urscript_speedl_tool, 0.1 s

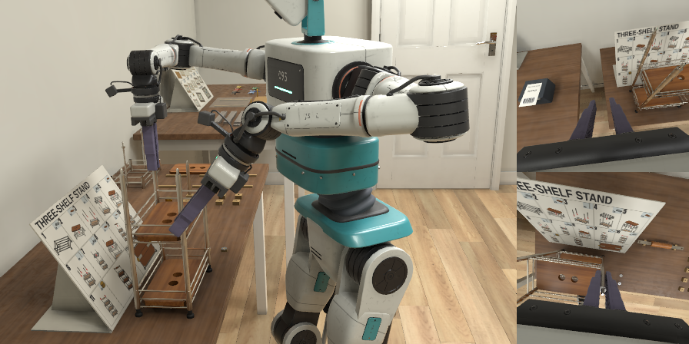R -287 427 1409, 0 100 0, 11 0 99, 11. L -165 425 1009, -64 76 6, 10 0 100, 32. Base. Camera 729, -1 31 95, 100 4 0

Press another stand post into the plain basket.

speedl(in_tool([0.000, 0.000, -0.010, 0.00, 0.00, 0.00]), a=5) # right
rq_move(200) # right
speedl(in_tool([0.000, 0.000, 0.000, 0.00, 0.00, 0.00]), a=5) # left
rq_move(190) # left
set_base([0.000, 0.000, 0.00])
